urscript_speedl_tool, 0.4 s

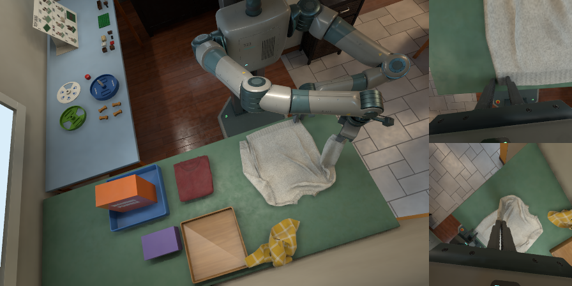R 360 940 378, 0 100 0, -52 0 -85, 5. L 275 1225 621, 0 100 0, -94 0 -35, 32. Base. Camera 1244, -15 91 38, 99 16 0

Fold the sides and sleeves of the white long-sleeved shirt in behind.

speedl(in_tool([0.000, 0.000, 0.000, 0.00, 0.00, 0.00]), a=5) # right
rq_move(243) # right
speedl(in_tool([0.003, 0.001, 0.016, 0.00, 0.00, 0.00]), a=5) # left
rq_move(192) # left
set_base([0.000, 0.000, 0.000])
